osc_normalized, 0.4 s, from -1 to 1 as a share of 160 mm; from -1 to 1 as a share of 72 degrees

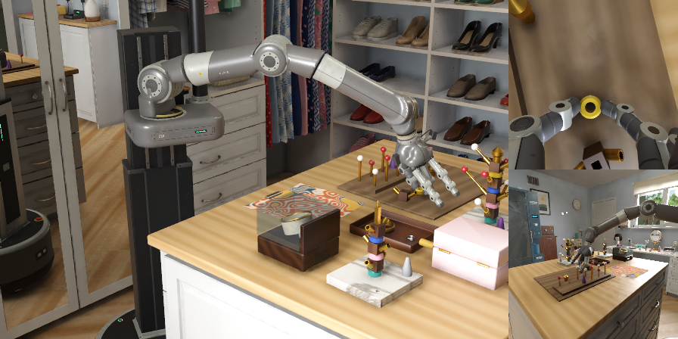R 491 692 33, -5 36 -93, 99 13 -1, 26, tips 0 -30 176, 30 120 160, 0 20 178, -30 120 161. Base. Camera 2201 -453 823, -89 31 -34, 34 94 -2

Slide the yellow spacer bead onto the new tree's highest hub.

[0.001, 0.003, 0.167, 0.000, 0.000, 0.000, 0.86, 0.000, -0.018, 0.008, 0.000, -0.057, 0.038, 0.000, 0.033, 0.016, 0.000, -0.037, 0.026, 0.000, 0.000, 0.000]
